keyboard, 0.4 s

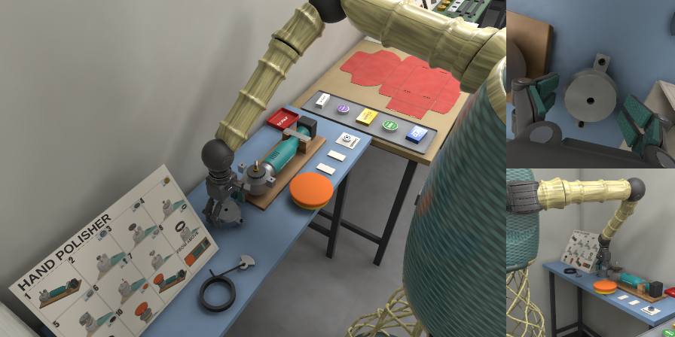R -119 897 721, 0 100 0, -59 0 -80, 103. Base. Camera 929, -3 71 71, 100 4 0

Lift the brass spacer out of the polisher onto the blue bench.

> d1 r41 w3 x11
